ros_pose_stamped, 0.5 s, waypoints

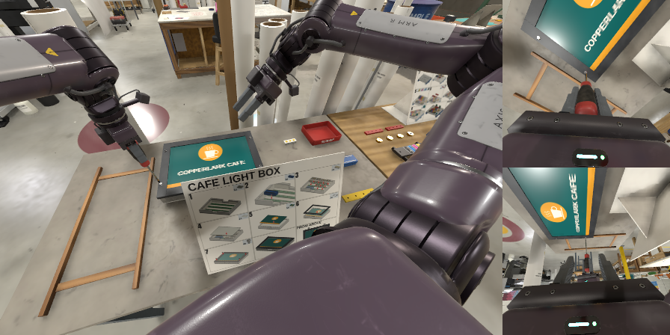R 510 -248 1186, 16 69 -71, -97 23 0, 47. L 592 57 1098, 0 0 -100, -97 -23 0, 29. Base. Head -32 50. Camera 122 -43 1462, 54 -34 -77, -53 -85 0
right_pose: {position: {x: 0.5104, y: -0.2478, z: 1.1858}, orientation: {x: -0.572, y: 0.725, z: 0.238, w: 0.301}}
right_gripper: {position: 0.0466}
left_pose: {position: {x: 0.5920, y: 0.0574, z: 1.0977}, orientation: {x: 0.785, y: -0.620, z: -0.001, w: 0.000}}
left_gripper: {position: 0.0290}
base: {forward: 0.0000, left: 0.0000, turn_left: 0.000}
head: {pan: -0.557, tilt: 0.879}

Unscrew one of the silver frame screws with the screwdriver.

left_pose: {position: {x: 0.5916, y: 0.0582, z: 1.0942}, orientation: {x: 0.783, y: -0.622, z: -0.001, w: 0.000}}
left_gripper: {position: 0.0003}
